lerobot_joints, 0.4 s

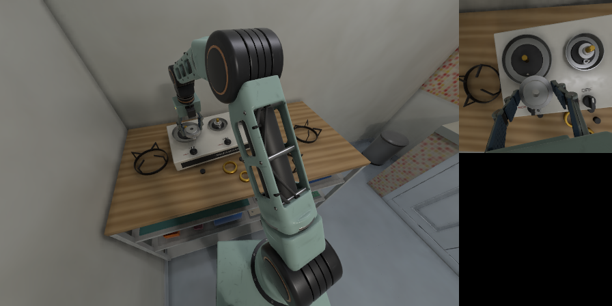R joints -25 36 5 80 -5 52 4, 583 298 1029, 19 9 -98, 46 -89 1, 77. Torso joints 379. Camera -2 132 1513, 66 -2 -75, -3 -100 0
{"j1.pos": -25.2, "j2.pos": 36.4, "j3.pos": 5.1, "j4.pos": 79.6, "j5.pos": -4.7, "j6.pos": 52.3, "j7.pos": 4.1, "grip.pos": 56, "t1.pos": 379.5}

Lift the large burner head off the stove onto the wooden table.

{"j1.pos": -23.5, "j2.pos": 24.0, "j3.pos": 5.2, "j4.pos": 102.8, "j5.pos": -4.1, "j6.pos": 42.0, "j7.pos": 4.3, "grip.pos": 54, "t1.pos": 379.5}
